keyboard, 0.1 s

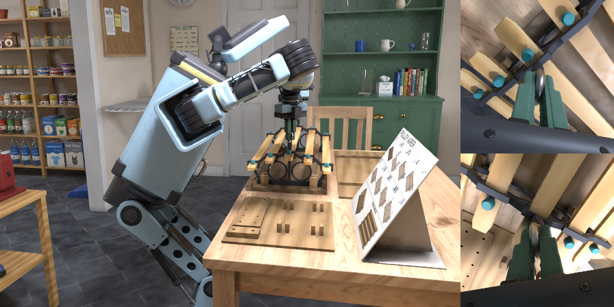R 213 293 1472, -1 100 1, 87 0 49, 8. L 332 293 2019, 0 100 0, 38 0 -93, 8. Base. Camera 1250, 0 23 97, 100 2 0

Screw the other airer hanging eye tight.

R> e4 z40 L> e3 z40
